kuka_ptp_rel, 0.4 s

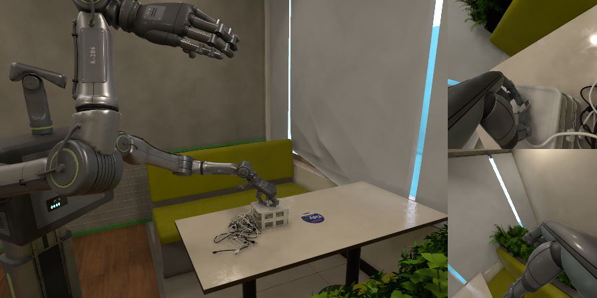R joints 96 15 93 32 -110 85, 676 28 853, 32 79 -52, 95 -31 11, 114, tips 18 -13 147, 25 124 148, 5 125 149, -15 125 145, -33 123 122. L joints 9 61 71 -126 48 160, 584 792 102, 2 32 -95, -100 4 0, 7, tips 20 -38 127, 22 -72 129, 8 -54 74, -12 -51 66, -26 -50 60. Torso joints 769. Camera 983 -574 783, -42 88 -24, 91 42 -5

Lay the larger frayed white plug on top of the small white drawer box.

L: PTP_REL {A1 -0.95, A2 0.26, A3 1.09, A4 -0.13, A5 -0.20, A6 0.87}
L: GRIP(16.7)
L: SET_thumb({thumb_x 0.0, thumb_y 4.3, thumb_z 1.0})
L: SET_index({index_x -1.3, index_y -5.6, index_z 0.0})
L: SET_middle({middle_x 0.0, middle_y 2.0, middle_z 10.5})
L: SET_ring({ring_x 0.2, ring_y 2.4, ring_z 5.8})
L: SET_little({little_x 0.2, little_y 2.0, little_z 4.7})
